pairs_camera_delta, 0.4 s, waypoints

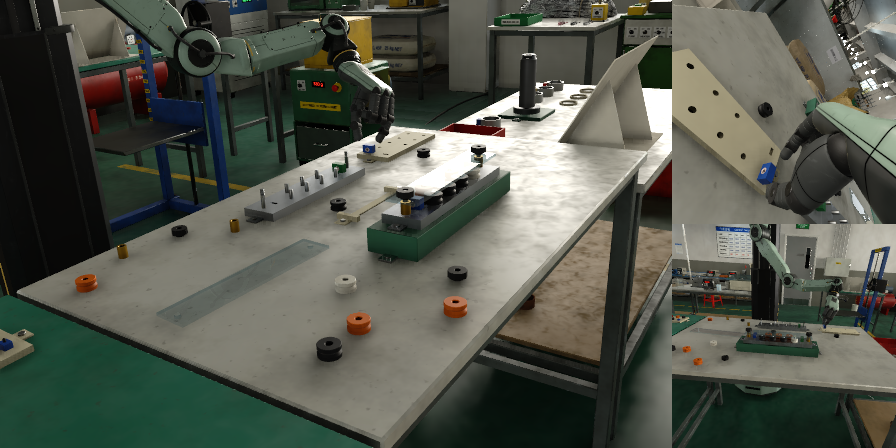R 76 -205 1536, -11 99 7, 79 13 -60, 23, tips 19 27 149, 20 85 150, 8 52 90, -14 49 80. Base. Camera 435, -6 -93 -37

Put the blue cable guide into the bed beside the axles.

position x=+2 y=+18 z=+8 rotation rx=+0.0 ry=+0.0 rz=-0.1 grip=-1 thumb thumb_x=+0 thumb_y=+0 thumb_z=+0 index index_x=+0 index_y=+0 index_z=+0 middle middle_x=+0 middle_y=+0 middle_z=+0 ring ring_x=+0 ring_y=+0 ring_z=-1 | base forward=+0 left=+0 turn_left=+0.0
